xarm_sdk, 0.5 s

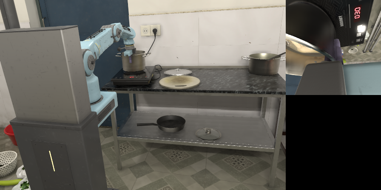R 792 16 582, 4 1 -100, -100 -1 -4, 3. Base. Camera -829 -547 961, 89 27 -36, 26 -96 -7
arm.set_servo_cartesian([792.4, 15.6, 582.3, -177.9, 0.4, -89.7])
arm.set_gripper_position(30)
base.move(0.0, 0.0, 0.0)

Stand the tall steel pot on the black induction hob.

arm.set_servo_cartesian([798.5, 15.2, 578.6, -176.2, 0.2, -89.8])
arm.set_gripper_position(0)
base.move(0.0, -0.2, 0.0)
